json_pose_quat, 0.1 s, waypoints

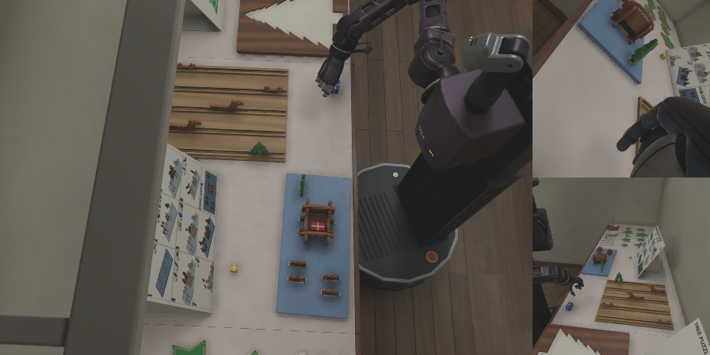R 256 -332 86, 14 -8 -99, 61 79 3, 26, tips 13 12 105, 13 66 105, 5 36 63, -8 34 56, -18 33 50. Base. Camera 705 425 1485, -12 -35 -93, -95 30 0
{"arm": {"position": [0.256, -0.332, 0.086], "rotation": [0.080, 0.322, 0.943, -0.013], "gripper": 0.026, "thumb": [0.013, 0.012, 0.105], "index": [0.013, 0.066, 0.105], "middle": [0.005, 0.036, 0.063], "ring": [-0.008, 0.034, 0.056], "little": [-0.018, 0.033, 0.050]}, "base": [0.000, 0.000, 0.000]}

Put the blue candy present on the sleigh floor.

{"arm": {"position": [0.206, -0.364, 0.064], "rotation": [0.087, 0.245, 0.965, -0.019], "gripper": 0.027, "thumb": [0.013, 0.013, 0.105], "middle": [0.005, 0.036, 0.062], "ring": [-0.008, 0.034, 0.055], "little": [-0.017, 0.033, 0.050]}, "base": [0.000, 0.000, -0.001]}
